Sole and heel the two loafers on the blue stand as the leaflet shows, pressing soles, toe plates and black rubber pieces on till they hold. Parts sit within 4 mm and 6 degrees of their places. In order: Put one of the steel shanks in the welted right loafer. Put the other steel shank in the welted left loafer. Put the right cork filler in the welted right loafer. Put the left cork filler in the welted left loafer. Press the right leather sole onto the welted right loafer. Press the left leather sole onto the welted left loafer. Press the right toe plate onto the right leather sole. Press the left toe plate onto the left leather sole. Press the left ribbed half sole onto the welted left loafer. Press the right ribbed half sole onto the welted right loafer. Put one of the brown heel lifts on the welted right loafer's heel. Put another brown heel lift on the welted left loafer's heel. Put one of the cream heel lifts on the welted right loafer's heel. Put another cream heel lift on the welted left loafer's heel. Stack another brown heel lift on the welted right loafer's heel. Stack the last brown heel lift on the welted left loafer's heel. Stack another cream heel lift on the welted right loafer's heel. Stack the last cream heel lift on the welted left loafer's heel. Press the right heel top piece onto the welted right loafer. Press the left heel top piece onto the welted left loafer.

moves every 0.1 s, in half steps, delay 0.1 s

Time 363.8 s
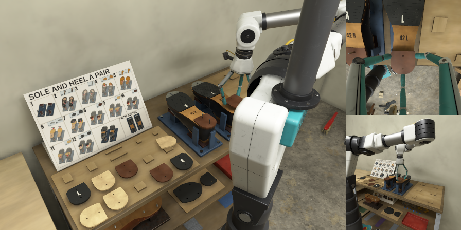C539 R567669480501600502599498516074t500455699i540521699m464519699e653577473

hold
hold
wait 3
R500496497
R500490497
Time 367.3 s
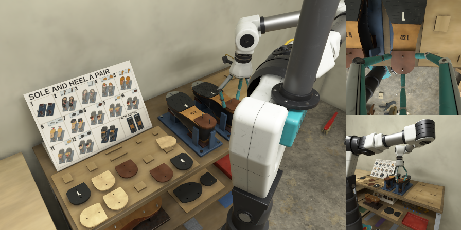C539 R567673480501600502599498516074t500454699i540520699m464519699e652577474

R499510498
R500508497
hold
R500498497
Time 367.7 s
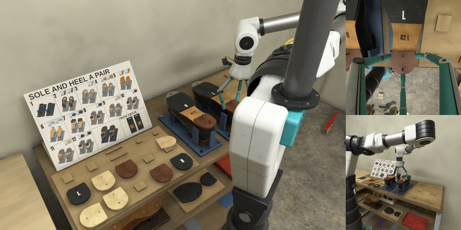C539 R567675480501600502599498516075t500454699i540521699m464519699e651577475

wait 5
Rt501518498i481483496m510494499
Rt500508500i491492499m505497500
Rt500499500i501500500m499500500
R498496497i501501500m499500500
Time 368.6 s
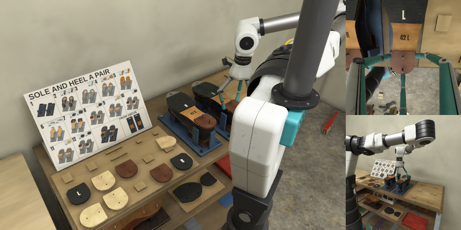C539 R567675480501600502599498516076t500453699i540521699m464519699e651577475

Rt500499500i501501500m499501500
Rt500499500i502501500m498501500
R500498497t500497500i503501500m497502500
R500498497t500493500i505504500m492506500
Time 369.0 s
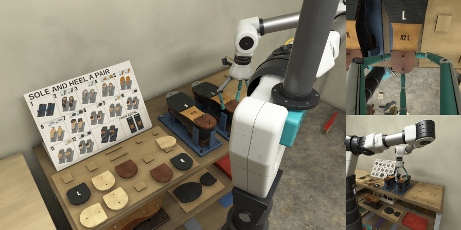C539 R567675480501600502599498516082t500451699i543522699m461521699e651577475

Rt500495500
Rt500498500m495504500
hold
hold
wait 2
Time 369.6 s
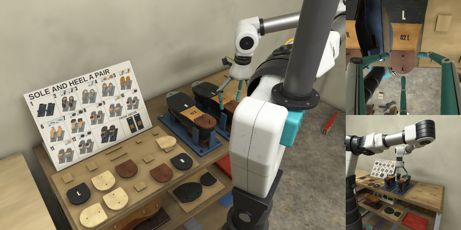C539 R567675480501600502599498516094t500446699i547526699m454526699e651577475

R487476490500498500500i500501501m499501501
R472452481500496500500
R444432465500490500500m499500500
R418428450500486500500
R395432437500480500500
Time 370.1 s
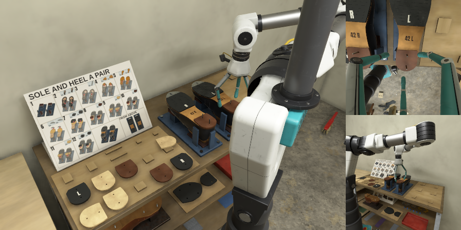C539 R563669477501600502598499519095t500446699i547527700m453527700e649579478

R382444430499476498500
R377462424499472498500
R373480422499470498500e300600595
R372500420498468501500e294588564
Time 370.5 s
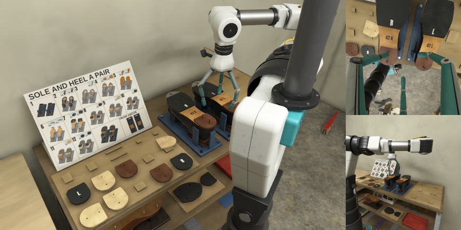C539 R544659466501600502595498532095t500446699i547527700m453527699e624594497

R370516419498466501500e297574539
R372528417500464500500e307564519
R373534419500464500500e322540502
R374536421500464503500e338522487
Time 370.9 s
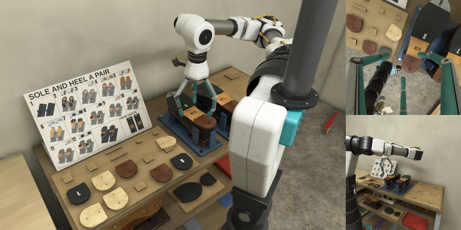C539 R519662452501600501585498552095t500446699i547527700m453527699e578611507

R374536421500464503500e350502480
R377536421500464503500e361504472
R376536422500464503500e365508461
R376536422500466503500
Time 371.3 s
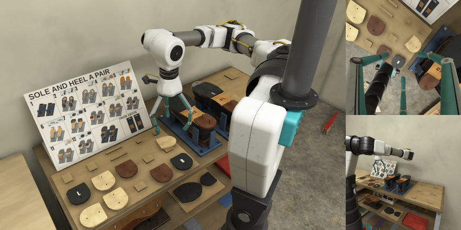C539 R497668438501600501572499569095t500446699i547527700m453527699e550612501

R376536422500466503500
R376536422500468503500
R376536422500468503500
R377534424500472503500
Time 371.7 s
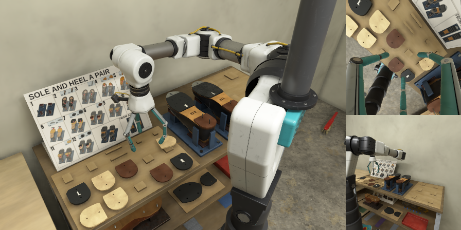C539 R475675425501600501557499582095t500446699i547527700m453527699e528615490

R380532424500474503500
R387530431500478503500
R401530438500482503500
R422534452500488503500
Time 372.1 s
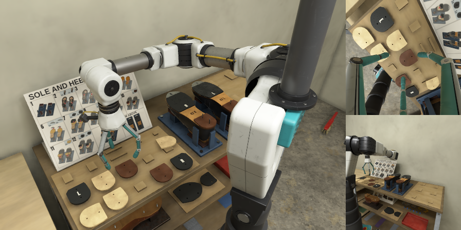C539 R454681413501600501543499590095t500446699i547527700m453527699e512616476

R444536465500492503500
R470528478
R487514490
hold
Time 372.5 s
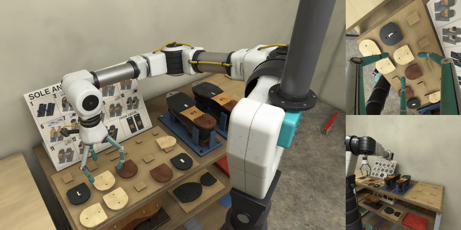C539 R445686407500600501539499592095t500446699i547527700m453527699e507618470

hold
hold
R502520496t500503501i498499500m503499500
R502544496t500504500i496497499m505498500
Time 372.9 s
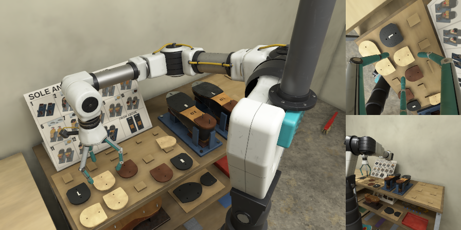C539 R444687407500600501539500592095t500446699i547527700m453527699e507619470

R502562496t500510500i488493499m512493500
R500564497t500502500i498499500m502499500
R500556497t500497500i503502500m497502500
R502542496t500495500
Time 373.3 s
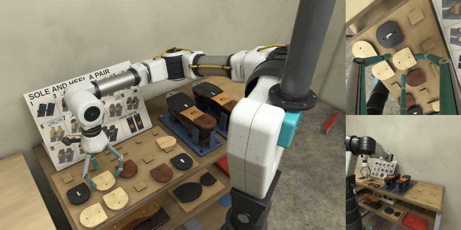C539 R444696407500600500539500592077t500454699i539522699m462522699e508623469

R502526496
hold
hold
hold
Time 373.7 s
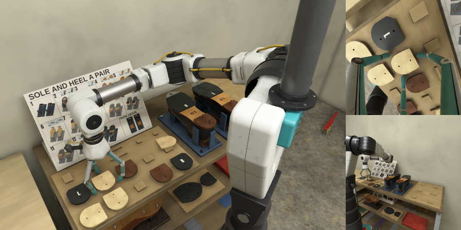C539 R444702407500600500539500592089t500449699i544525699m456525699e509625468

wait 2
Rt500503500i497499500m502498500
Rt500505500i495497500m504497500
Rt500505500
Rt500505500i496497500m505498500
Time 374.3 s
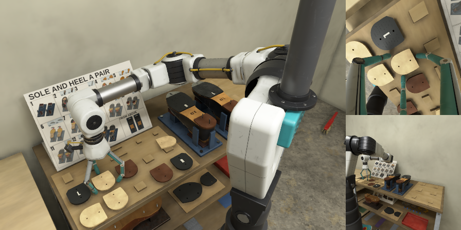C539 R444702407500600500539500592080t500454699i540523699m459523699e509625468

Rt500505500i496498500m504498500
Rt500505500i496498500m504498500
Rt500505500i496498500m504497500
Rt500503500
Rt500509498i488493498m513493498
Rt500516497i479488496m521488496
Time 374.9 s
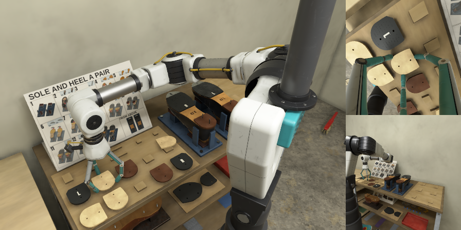C539 R444702407500600500539500592072t500459700i537522699m463521700e509625468

Rt500518496i476486494m524486494
Ri476486495
hold
hold
R510478503
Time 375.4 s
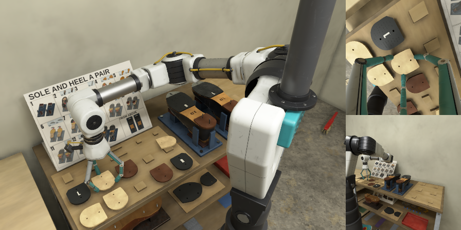C539 R444702407500600500539500592069t500461699i536521699m464521699e509625468

R523456510
R551438526
R576434539
R599436549
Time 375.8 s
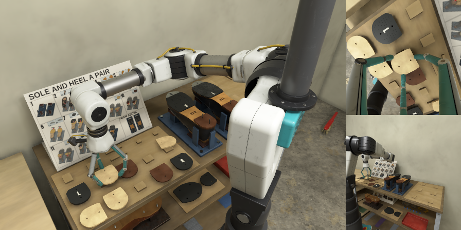C539 R449695410499600501539500592069t500461699i536521699m464521699e511623472

R610438556
R614442558
R615444560
R617448558
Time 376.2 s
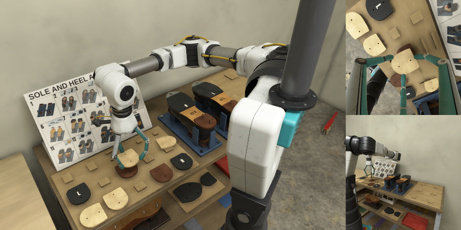C539 R471683421498600500539500592069t500461699i536521699m464521699e528617489

R617448559
R617448559
R615448560502502499500
R615450560
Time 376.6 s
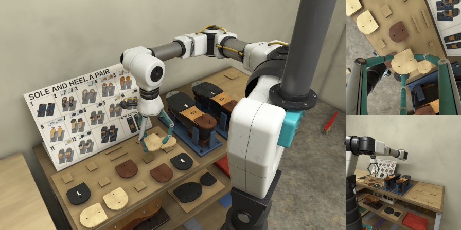C539 R491675432498600501539500592069t500461699i536521699m464521699e547612500

R617450558
R618454560
R618458560m524487494
R617466558502500496500
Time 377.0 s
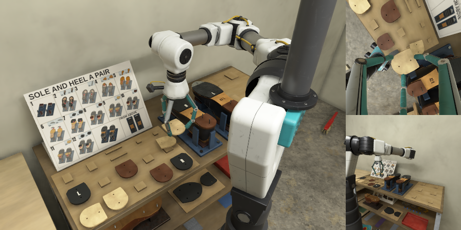C539 R511667443498600501540500592069t500461699i536521699m464521699e572606507

R613476557
R601486551
R587496543
R569506533
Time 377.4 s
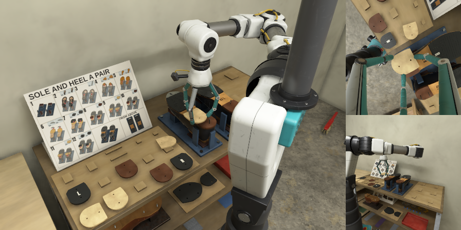C539 R528664452499600501540499592069t500461699i536521699m464521699e593602507

R550512522
R527512512
R512506503
hold
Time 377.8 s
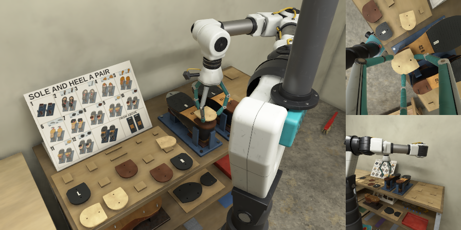C539 R536666457500600501540499592069t500461699i536521699m464521699e610599503

R500498497
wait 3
R500498497i475487494
hold
hold
R500500497
R500504497501502502500
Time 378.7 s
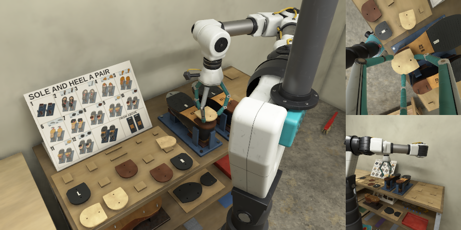C539 R536666457500600501540499592069t500461698i536522699m464521699e610599503

R500508497
R500510497
R500510497
R500510497
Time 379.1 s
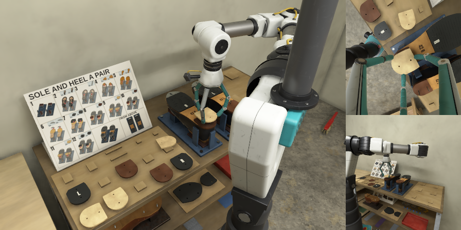C539 R536668457499600502540499591069t500461698i536522699m464521699e611600503

R500510497
R500510497
R500512497
R500510497
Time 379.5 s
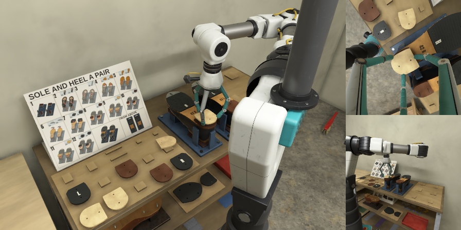C539 R536670457499600502540499591069t500460698i536521699m464521699e611600503

R502510496
R500510497
R500512497
R500512497
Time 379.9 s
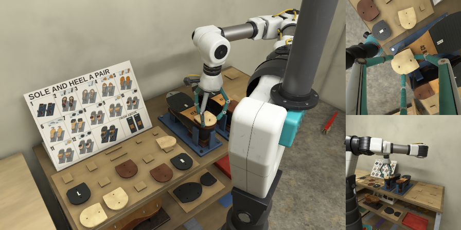C539 R536672457499600502540499591069t500461698i536521699m464521699e611600503

hold
hold
R500500497
Rt500516498
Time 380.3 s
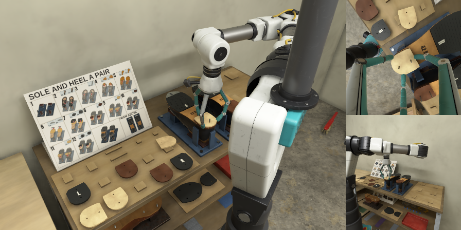C539 R536674457499600502540499591069t500461698i536521699m464521699e611601503

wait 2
Rt500508499i488493498m512494498
R499498496t500501500i500501500m500500501
Rt500499500i501501500m499501500
Rt500499500i501501500m499501500
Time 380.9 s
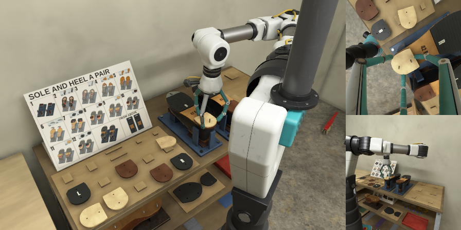C539 R536674457499600502540499591072t500459699i537522699m463522700e611601503

R500498497t500498500i501500500m499501500
Rt500497500i502501500m498501500
Rt500492500i506503500m494503500
hold
Ri503502500m496501500
hold
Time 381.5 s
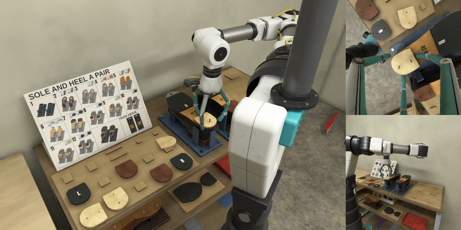C539 R536674457499600502540499591086t500451699i543525699m457525699e611601503

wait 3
Rt500499500
hold
hold
R490476487i501500500
R476454476
R450440453e410504525
R426442431499498498500
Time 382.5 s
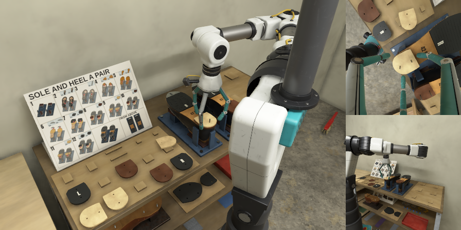C539 R534669455499600502541499591088t500450699i544525699m456525699e603602505

R405456414499496498500
R394476403499496498500
R390498401500494500500
R390514398500494500500e319526469
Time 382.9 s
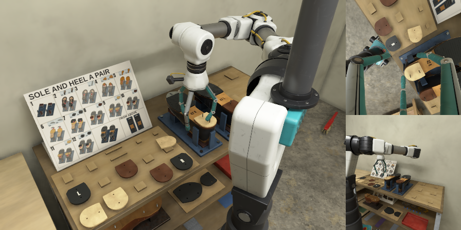C539 R517663441500600501539499592088t500450699i544525699m456525699e567606506

R391526400500494500500
R391534400498494501500
R392538401500494503500
R392538401500494503500
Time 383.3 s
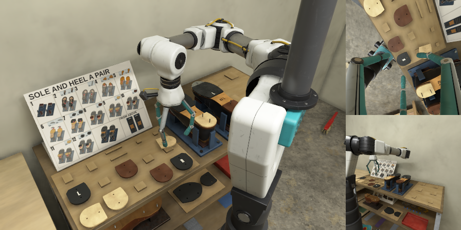C539 R498668424501600501535499594088t500450699i544525699m456525699e538611497

R392538401500494503500
R392538401498494501500
R394540403
R398540405500496503500
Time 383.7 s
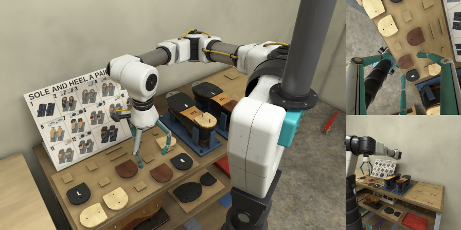C539 R479675407501600501532499595088t500450699i544525699m456525699e517615482

R404538413500496503500
R417538423500496503500
R436540441
R454542457
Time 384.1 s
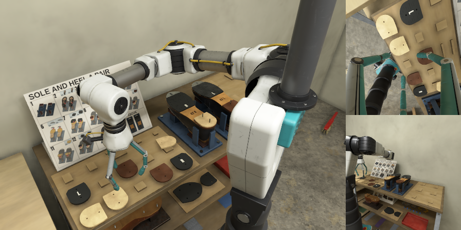C539 R464681394501600501530499595088t500450699i544525699m456525699e507617470

R474532477
R489516489
hold
hold
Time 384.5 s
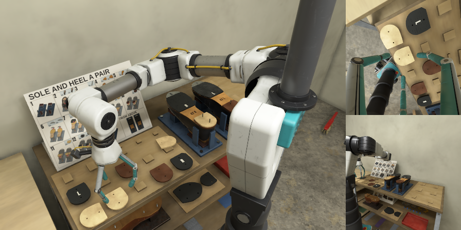C539 R458687389500600501530499595088t500450699i544525699m456525699e504620464

hold
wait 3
R503498498
hold
hold
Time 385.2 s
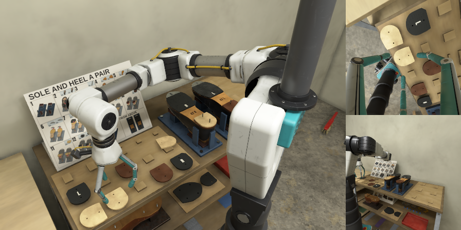C539 R458687389500600500530500596088t500450699i544525699m456525699e504620464

hold
R500520497
R500544497
R500562497
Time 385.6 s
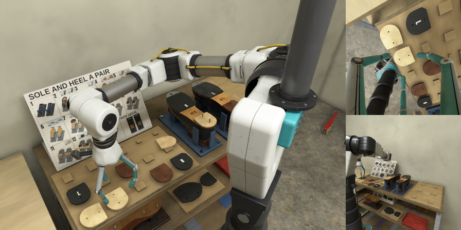C539 R458690389500600501530500595088t500450699i544525699m456525699e504621464

R500564497
R500554497
R502544496
R500526497
